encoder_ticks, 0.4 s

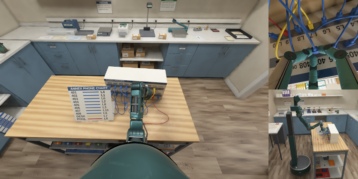R joints 3 25 95 -27 -103 -41, 633 -78 166, 74 -5 -68, 54 65 53, 14, tips 0 -9 153, 18 10 155, -14 8 152. Torso joints 820. Base. Head 0 50. Camera 107 0 810, 64 0 -77, 0 -100 0
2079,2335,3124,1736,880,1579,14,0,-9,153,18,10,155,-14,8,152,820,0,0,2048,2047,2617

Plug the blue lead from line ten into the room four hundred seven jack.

2087,2360,3095,1749,874,1546,0,0,-3,150,5,3,149,-14,8,152,820,0,0,2048,2047,2617
